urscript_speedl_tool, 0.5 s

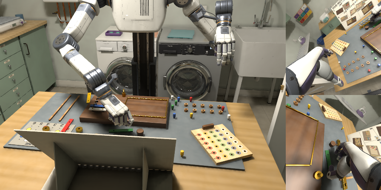R -104 597 833, 0 100 1, 83 0 -55, 28, tips 16 17 107, 16 76 108, 6 44 74, -10 40 66, -21 39 60. L 327 378 1019, 0 100 0, 12 0 99, 96, tips 15 12 123, 21 -106 124, 4 -106 125, -13 -107 122, -28 -104 102. Base. Camera 1490, -1 48 88, 100 2 0

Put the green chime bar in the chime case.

speedl(in_tool([-0.004, -0.003, 0.025, 0.00, 0.00, 0.10]), a=5) # right
rq_move(183) # right
set_thumb([0.000, 0.000, 0.000]) # right
set_index([0.000, 0.000, 0.000]) # right
set_middle([0.000, 0.000, 0.000]) # right
set_ring([0.000, 0.000, 0.000]) # right
set_little([0.000, 0.000, 0.000]) # right
speedl(in_tool([0.000, 0.000, 0.000, 0.00, 0.00, 0.00]), a=5) # left
rq_move(0) # left
set_thumb([0.000, 0.000, 0.000]) # left
set_index([0.000, 0.000, 0.000]) # left
set_middle([0.000, 0.000, 0.000]) # left
set_ring([0.000, 0.000, 0.000]) # left
set_little([0.000, 0.000, 0.000]) # left
set_base([0.000, 0.000, 0.000])
